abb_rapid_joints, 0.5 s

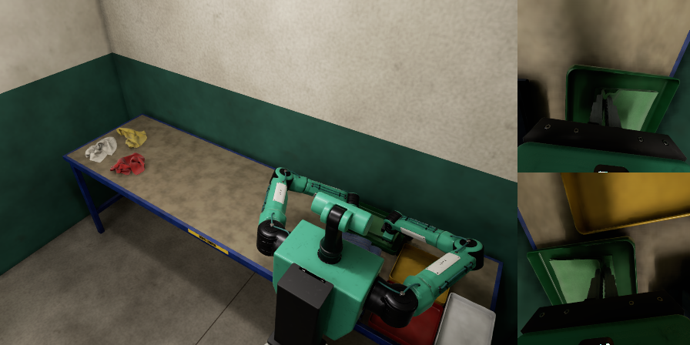R joints 90 24 -112 90 71 -61 -17, 670 -93 43, 31 1 -95, -95 -1 -31, 5. L joints 85 29 -105 91 67 -66 -20, 674 123 41, 30 1 -95, 95 1 30, 6. Torso joints 631. Base. Camera -709 -247 1470, 63 45 -63, 58 -82 0
T_ROB_R: MoveAbsJ [89.7,24.5,-111.7,90.1,70.9,-61.5,-16.8], vmax, fine, tool0;
T_ROB_R: g_MoveTo 4.9;
T_ROB_L: MoveAbsJ [85.1,28.9,-105.2,90.5,67.5,-65.6,-20.2], vmax, fine, tool0;
T_ROB_L: g_MoveTo 6.3;
Set_torso [631.4];
Set_base [0.0,0.0,0.0];

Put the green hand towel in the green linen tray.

T_ROB_R: MoveAbsJ [89.1,24.3,-111.6,89.6,72.5,-61.9,-17.9], vmax, fine, tool0;
T_ROB_R: g_MoveTo 0.0;
T_ROB_L: MoveAbsJ [84.5,28.6,-105.1,89.9,69.0,-65.9,-21.1], vmax, fine, tool0;
T_ROB_L: g_MoveTo 7.3;
